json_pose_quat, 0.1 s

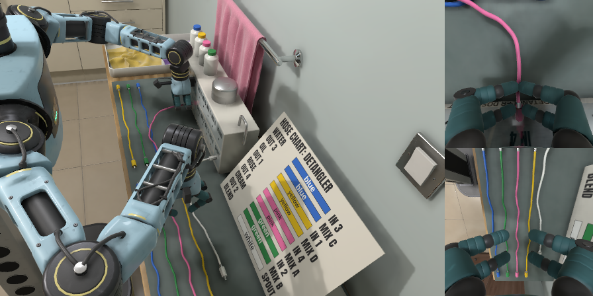R 361 -261 907, 0 0 -100, 100 0 0, 24, tips 19 -20 109, 19 20 109, -19 20 109, -19 -20 109. L 496 226 822, 4 0 -100, 9 100 0, 0, tips 19 6 110, 19 -8 110, -19 -12 108, -19 12 108. Base. Camera 224 -723 1590, 31 65 -69, 93 -34 10
{"right": {"position": [0.361, -0.261, 0.907], "rotation": [0.001, 0.707, 0.707, 0.000], "gripper": 0.024, "thumb": [0.019, -0.020, 0.109], "index": [0.019, 0.020, 0.109], "middle": [-0.019, 0.020, 0.109], "ring": [-0.019, -0.020, 0.109]}, "left": {"position": [0.496, 0.226, 0.822], "rotation": [0.022, 0.045, 0.999, -0.001], "gripper": 0.000, "thumb": [0.019, 0.006, 0.110], "index": [0.019, -0.008, 0.110], "middle": [-0.019, -0.012, 0.108], "ring": [-0.019, 0.012, 0.108]}, "base": [0.000, 0.000, 0.000]}

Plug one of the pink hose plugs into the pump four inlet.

{"right": {"position": [0.362, -0.261, 0.907], "index": [0.019, 0.021, 0.109], "middle": [-0.019, 0.021, 0.109], "ring": [-0.019, -0.021, 0.109]}, "left": {"position": [0.500, 0.226, 0.823], "rotation": [0.022, 0.044, 0.999, -0.001], "thumb": [0.019, 0.000, 0.105], "index": [0.019, 0.001, 0.104], "middle": [-0.019, -0.006, 0.105], "ring": [-0.019, 0.007, 0.105]}}
